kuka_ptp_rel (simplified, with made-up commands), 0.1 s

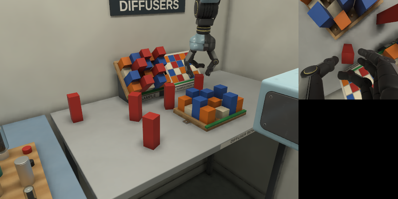R joints 12 46 -10 99 14 32 -80, 730 -236 989, 6 -3 -100, 64 77 2, 56, tips 0 -41 176, 30 37 178, 0 39 178, -30 -17 149. Torso joints 656. Base. Camera 22 512 1286, 77 -50 -40, -55 -83 -2

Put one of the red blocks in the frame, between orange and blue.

PTP_REL {A1 0.16, A2 0.27, A3 0.14, A4 0.08, A5 0.02, A6 -0.38, A7 -0.10}
GRIP(56.4)
